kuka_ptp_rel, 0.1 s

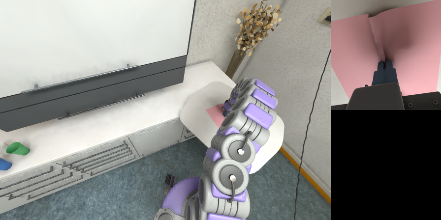R joints -9 21 15 14 -15 20 -49, 646 -103 828, 0 0 -100, 63 -77 0, 4. Torso joints 42. Base. Head 17 54. Camera 42 162 1581, 55 17 -81, 30 -96 0

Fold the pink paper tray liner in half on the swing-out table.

GRIP(2.8)
